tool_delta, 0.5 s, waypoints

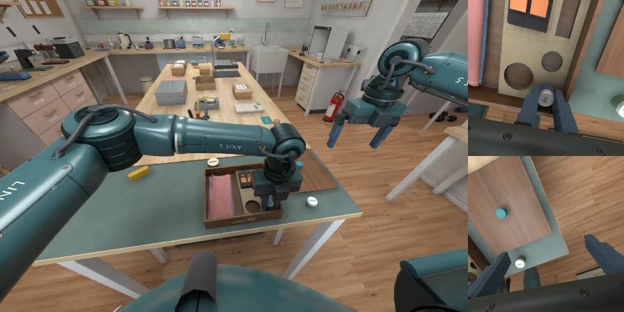R 335 273 369, 1 100 0, 100 -1 -3, 110. L 99 398 256, 0 100 -1, 99 0 15, 20. Base. Camera 438, 0 66 75, 100 0 0

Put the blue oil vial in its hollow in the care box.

L500500505500500500480 B500500500
